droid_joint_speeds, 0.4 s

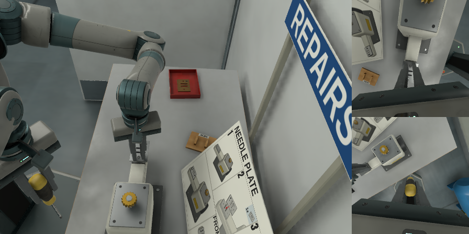R joints 98 36 -74 136 -71 100 -53, 397 -139 291, 0 0 -100, -42 -91 0, 29. L joints 68 30 -68 118 78 -107 25, 511 109 124, -1 -2 -100, -84 -54 1, 15. Torso joints 670. Base. Camera 724 -343 870, -15 64 -75, 96 27 4

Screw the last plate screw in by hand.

[0.00, 0.00, 0.00, 0.00, 0.00, 0.00, 0.00, 1.00, 0.00, 0.00, 0.00, 0.00, 0.00, 0.00, 0.00, 0.88, 0.000, 0.000, 0.000, 0.000]
